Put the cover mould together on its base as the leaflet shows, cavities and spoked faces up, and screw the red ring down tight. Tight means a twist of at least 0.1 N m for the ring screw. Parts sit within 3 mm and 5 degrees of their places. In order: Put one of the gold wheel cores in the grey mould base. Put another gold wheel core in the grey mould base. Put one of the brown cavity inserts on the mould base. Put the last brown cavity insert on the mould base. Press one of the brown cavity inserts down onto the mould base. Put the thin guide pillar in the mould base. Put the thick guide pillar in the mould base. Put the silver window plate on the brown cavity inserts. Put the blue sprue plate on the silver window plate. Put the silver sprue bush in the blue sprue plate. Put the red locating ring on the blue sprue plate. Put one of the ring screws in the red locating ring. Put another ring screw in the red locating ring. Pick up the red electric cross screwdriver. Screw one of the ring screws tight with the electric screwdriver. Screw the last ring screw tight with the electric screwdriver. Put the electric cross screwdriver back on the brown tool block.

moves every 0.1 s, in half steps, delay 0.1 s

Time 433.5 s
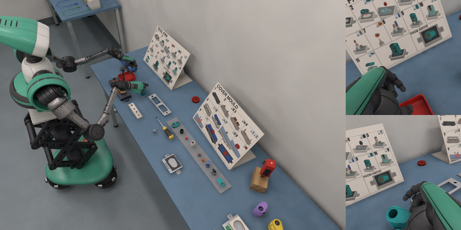C551 R449790548511571570599500485043t515507624i515586625m506543574r490540566l479539560e393773439 L426796594516595474415500447016t515475624i515431625m506457575r490460566l478461560e316773584

R502518516t500506500i500494500 L503530494t500494500i500505500
R501508508t500505500i500494500 L502514496t500495500i500506500
R500502504i500495500 L502504498t500496500i500506500
Rt500503500i500495500 Lt500496500i500506500
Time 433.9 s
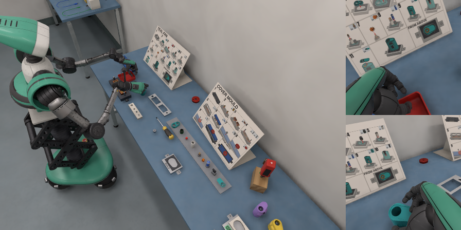C551 R450792550511571570599500484032t515514624i515578625m506543574r490540566l479539560e392774441 L427800593516595474415500447006t515468625i515438626m506457575r490460566l478461560e316774583

Rt500503500i500495500 Lt500495500i501506500
Rt500504500i500496500 Lt500495500i501506500
Rt500504500i500496500 Lt500495500i501506500
Rt500504500i500496500 Lt500495500i501506500
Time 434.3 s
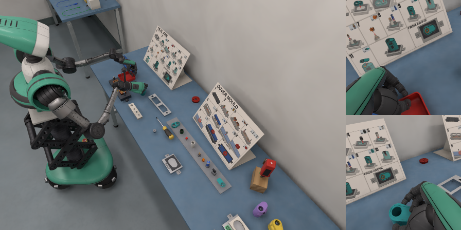C551 R450792550511571570599500484027t515517624i515574625m506543574r490540566l479539560e392774442 L427800593516595474415500447000t515463625i516444626m506457575r490460566l478461560e316774583

Rt500504500i500496500 Lt500495500
Rt500504500i500496500 Lt500497499i500504499m500500499
Rt500501500i500499500 Lt501493497i501508497m500500497r500500498l501500498
Rt501505499i501495499m500500499r500500499l500500499 Lt501491496i501510496r500500497
